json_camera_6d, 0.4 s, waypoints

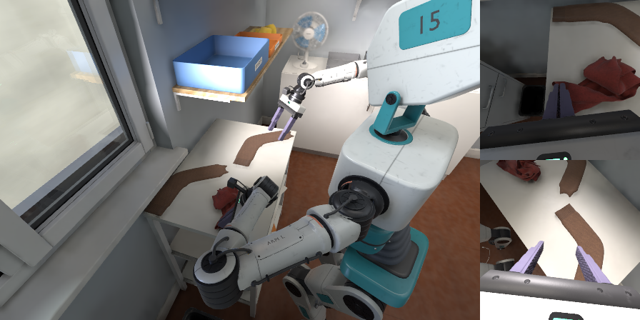R 168 -126 1108, -42 80 42, -43 -59 68, 79. L -63 228 858, -54 56 63, 19 -65 73, 3. Base. Camera 1545, -2 -75 -66
{"right": {"position": [0.168, -0.126, 1.108], "rotation": [-0.797, -0.104, -0.596, -0.433, -0.589, 0.682], "gripper": 0.079}, "left": {"position": [-0.063, 0.228, 0.858], "rotation": [-0.821, -0.517, -0.241, 0.194, -0.651, 0.734], "gripper": 0.003}, "base": [0.000, 0.000, 0.000]}

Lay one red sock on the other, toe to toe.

{"right": {"position": [0.169, -0.126, 1.108], "rotation": [-0.798, -0.109, -0.593, -0.429, -0.588, 0.685], "gripper": 0.079}, "left": {"position": [-0.065, 0.237, 0.855], "rotation": [-0.821, -0.518, -0.241, 0.195, -0.650, 0.734], "gripper": 0.040}, "base": [0.000, 0.000, 0.000]}
